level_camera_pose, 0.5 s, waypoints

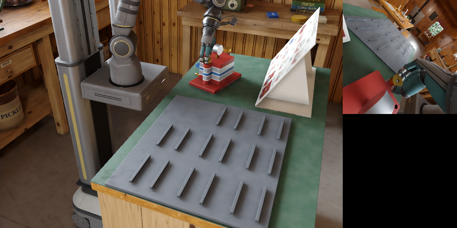R 134 534 1195, 0 100 0, -42 0 -91, 22, tips 10 22 104, 17 58 105, 3 56 105. Base. Camera 657, 0 55 84, 100 1 0
R534633549500600500458500409022t500500500i500500500m500500500 B500500500

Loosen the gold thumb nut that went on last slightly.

R534633549500600500478500402008t502523491i500483495m501493498
